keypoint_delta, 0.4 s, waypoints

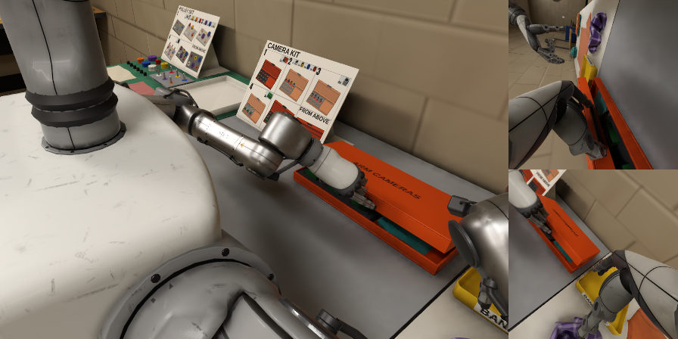R 347 419 356, 0 100 0, 55 0 84, 104, tips 9 -10 133, 26 111 135, 7 113 136, -11 43 71. L 230 499 636, 56 73 40, -62 5 78, 53, tips 11 -4 134, 17 -98 138, 7 -49 68, -11 -46 60. Base. Camera 585, 0 56 83, 100 0 0

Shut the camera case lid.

R500500500t500500500i500501500m500500500r500500500 L496523496511496491493497515t503484500i499504500m500500500r500501500 B500500500
